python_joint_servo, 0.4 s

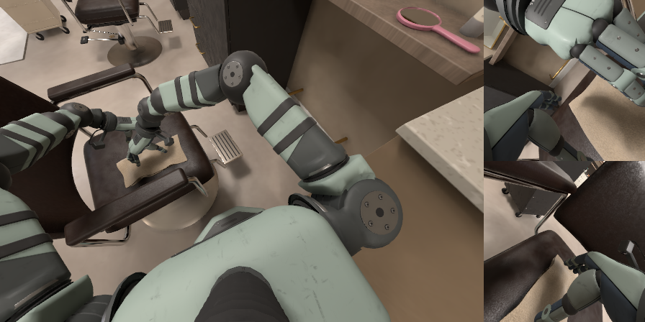R joints 108 -9 48 68 8 -34 -79, 490 158 109, 0 1 -100, -9 100 1, 81, tips 13 -12 102, 18 88 105, 3 90 104, -11 91 102. L joints 108 22 25 61 -12 -52 -87, 599 166 94, 1 -1 -100, -10 99 -1, 81, tips 13 19 99, 18 -98 99, 3 -98 100, -11 -99 97. Torso joints 378. Camera 109 -26 631, 39 -19 -90, -43 -90 0
right.servo_j([1.892, -0.157, 0.841, 1.181, 0.142, -0.589, -1.378])
right.gripper.move(0.081)
right.move_thumb(0.013, -0.012, 0.102)
right.move_index(0.018, 0.088, 0.105)
right.move_middle(0.003, 0.090, 0.104)
right.move_ring(-0.011, 0.091, 0.102)
left.servo_j([1.882, 0.377, 0.433, 1.059, -0.213, -0.901, -1.511])
left.gripper.move(0.081)
left.move_thumb(0.013, 0.019, 0.099)
left.move_index(0.018, -0.098, 0.099)
left.move_middle(0.003, -0.098, 0.100)
left.move_ring(-0.011, -0.099, 0.097)
torso.move(0.378)

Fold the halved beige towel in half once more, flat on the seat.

right.move_thumb(0.013, -0.012, 0.103)
right.move_index(0.018, 0.090, 0.104)
right.move_middle(0.003, 0.090, 0.105)
right.move_ring(-0.010, 0.091, 0.102)
left.servo_j([1.682, 0.382, 0.443, 0.895, -0.272, -0.906, -1.563])
left.move_thumb(0.012, 0.022, 0.096)
left.move_index(0.018, -0.101, 0.097)
left.move_middle(0.003, -0.102, 0.098)
left.move_ring(-0.011, -0.102, 0.095)
